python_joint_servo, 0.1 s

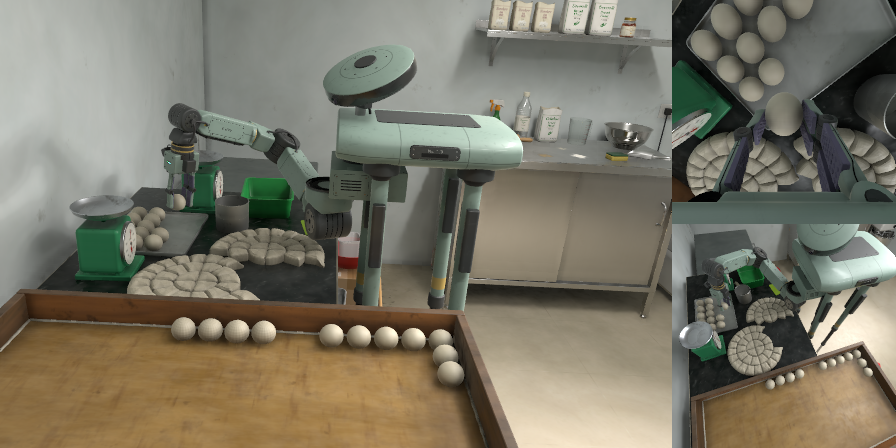R joints 67 108 -64 107 -70 104 87, 665 -69 143, 11 -1 -99, -64 -76 -6, 44. Torso joints 618. Base. Camera 216 1521 717, -1 -93 -36, -100 -1 6
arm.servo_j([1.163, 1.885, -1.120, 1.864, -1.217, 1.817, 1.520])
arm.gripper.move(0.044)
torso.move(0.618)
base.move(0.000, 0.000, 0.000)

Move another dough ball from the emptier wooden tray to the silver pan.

arm.servo_j([1.172, 1.856, -1.186, 1.775, -1.300, 1.791, 1.461])
